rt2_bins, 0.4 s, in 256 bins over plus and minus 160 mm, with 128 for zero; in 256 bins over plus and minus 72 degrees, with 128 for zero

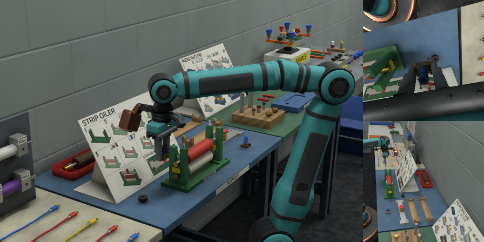R 408 168 989, 0 0 -100, 25 97 1, 30. Base. Camera -169 1783 1724, 28 -90 -34, -95 -30 0

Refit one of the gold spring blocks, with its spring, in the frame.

0 120 61 153 128 128 128 255 128 128 128
